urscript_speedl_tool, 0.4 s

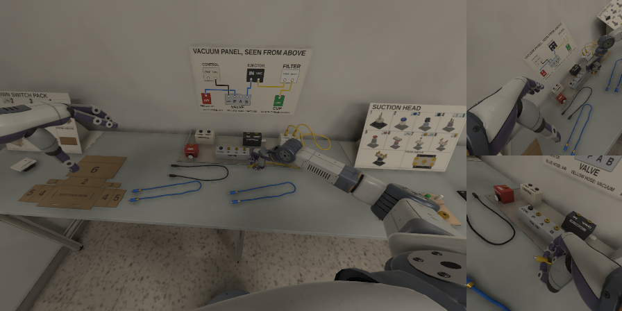R 90 586 491, -35 93 -13, -35 0 94, 1, tips 18 35 106, 18 57 108, 6 45 62, -10 42 56, -22 42 51. L -309 239 266, 16 94 31, -42 35 -84, 96, tips 15 12 123, 21 -106 124, 4 -106 125, -13 -107 122, -28 -104 102. Base. Head -13 46. Camera 616, 0 72 70, 100 0 0

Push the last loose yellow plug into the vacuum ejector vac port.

speedl(in_tool([0.008, 0.005, -0.023, 0.00, -0.12, -0.02]), a=5) # right
rq_move(254) # right
set_thumb([0.000, 0.006, -0.004]) # right
set_index([0.002, -0.007, -0.005]) # right
set_middle([0.000, 0.000, 0.000]) # right
set_ring([0.000, 0.000, 0.000]) # right
set_little([0.000, 0.000, 0.000]) # right
speedl(in_tool([0.000, 0.000, 0.000, 0.00, 0.00, 0.00]), a=5) # left
rq_move(0) # left
set_thumb([0.000, 0.000, 0.000]) # left
set_index([0.000, 0.000, 0.000]) # left
set_middle([0.000, 0.000, 0.000]) # left
set_ring([0.000, 0.000, 0.000]) # left
set_little([0.000, 0.000, 0.000]) # left
set_base([0.000, 0.000, 0.000])
set_head([0.00, 0.00])
